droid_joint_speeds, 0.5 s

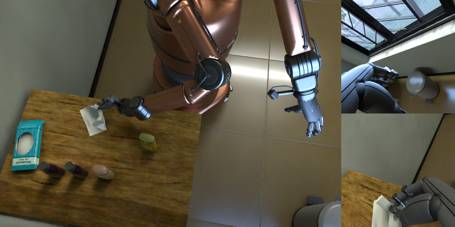R joints 3 101 -70 111 -133 -22 3, 95 -534 64, -28 -87 -41, -78 45 -43, 0, tips 13 41 101, 19 45 104, 4 45 104, -10 42 102. L joints -48 62 -39 79 -4 21 32, 607 -63 292, 0 0 -100, -100 0 0, 81, tips 13 10 103, 18 -89 104, 3 -89 105, -11 -90 102. Torso joints 194. Camera 628 -536 1131, -30 19 -93, 58 81 -2

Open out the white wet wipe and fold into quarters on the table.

[0.08, -0.34, 0.20, 0.07, 0.13, 0.11, 0.07, 1.00, 0.000, 0.000, 0.000, 0.000, 0.000, 0.000, 0.000, 0.000, 0.000, 0.000, 0.000, 0.000, 0.00, 0.00, 0.00, 0.00, 0.00, 0.00, 0.00, 0.00, 0.000, 0.000, 0.000, 0.000, 0.000, 0.000, 0.000, 0.000, 0.000, 0.000, 0.000, 0.000, -0.001]
